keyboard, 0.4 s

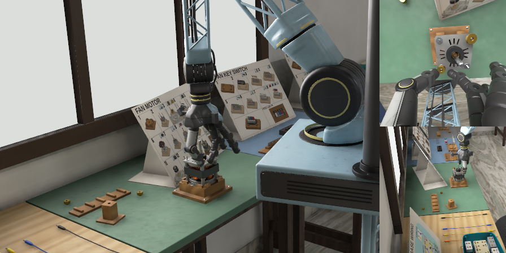R 15 588 1632, 2 100 -1, 74 -1 67, 18, tips 0 -20 176, 30 111 167, 0 21 181, -30 110 169. Base. Camera 1524, -2 29 96, 100 6 0

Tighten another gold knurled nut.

> x18 index 0 -10 6 ring 0 -9 5
